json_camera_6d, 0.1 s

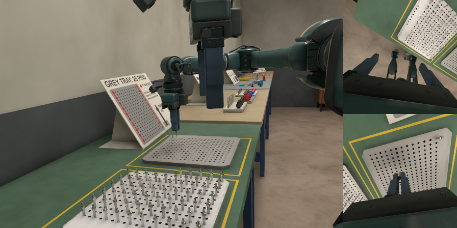R 15 44 932, 7 98 19, 36 -20 91, 7. L 56 -31 395, 6 98 20, 3 -20 98, 110. Base. Camera 319, -7 -98 -19
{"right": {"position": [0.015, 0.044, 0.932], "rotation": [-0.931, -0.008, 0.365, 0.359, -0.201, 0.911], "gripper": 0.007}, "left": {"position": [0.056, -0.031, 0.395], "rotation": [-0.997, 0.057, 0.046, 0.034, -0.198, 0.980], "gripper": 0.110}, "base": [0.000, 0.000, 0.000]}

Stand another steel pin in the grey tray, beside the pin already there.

{"right": {"position": [0.020, 0.036, 0.983], "rotation": [-0.934, -0.006, 0.357, 0.351, -0.202, 0.914], "gripper": 0.000}, "left": {"position": [0.056, -0.031, 0.395], "rotation": [-0.997, 0.057, 0.046, 0.034, -0.197, 0.980], "gripper": 0.110}, "base": [0.000, 0.000, 0.000]}
